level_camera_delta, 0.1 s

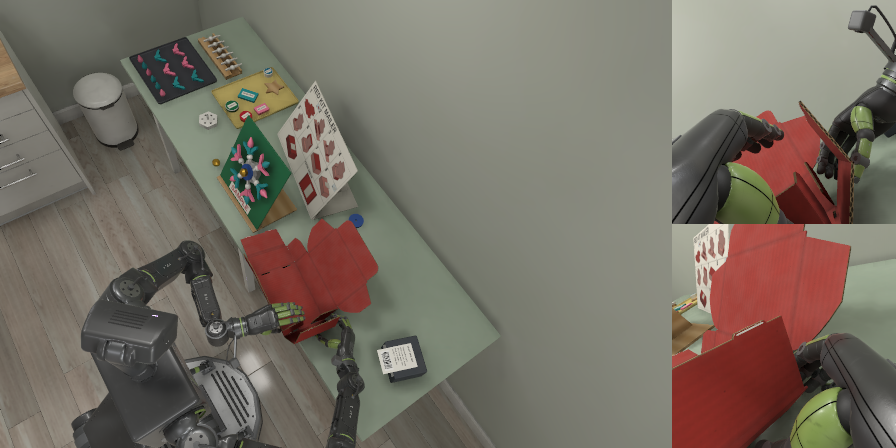R 121 1542 439, -65 50 58, 62 -9 78, 62, tips 15 8 125, 21 85 126, 4 85 125, -12 85 121, -28 88 109. L 0 1490 430, 75 63 21, -61 77 -18, 96, tips 15 12 123, 21 -105 124, 4 -106 125, -12 -107 122, -28 -101 104. Base. Camera 2444, 9 88 47, 100 -10 0

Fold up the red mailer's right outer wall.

R501500498500500500509t500495500i500505500m500505500r500505500l500504499 L496503498500500500500t500499500i500500500m500500500r500501500l499498498
